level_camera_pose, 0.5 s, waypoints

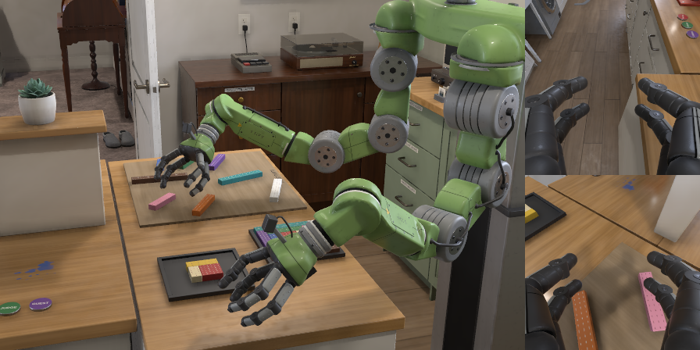R -221 655 1645, -45 57 -69, -84 1 55, 81, tips 18 -49 147, 18 48 146, -18 48 147, -18 -48 147. L -41 603 993, -79 57 -22, -27 0 96, 58, tips 18 37 147, 18 -37 147, -18 -37 147, -18 38 147. Base. Camera 1641, 0 36 93, 100 0 0
R445664661455557431416501555081t500500500i500500500m500500500r500500500 L490651498421557478473500596058t500500500i500500500m500500500r500500500 B500500500

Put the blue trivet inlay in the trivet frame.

R432664706428557460452500588081 L490651498421558478473500596058m500501499r500501500
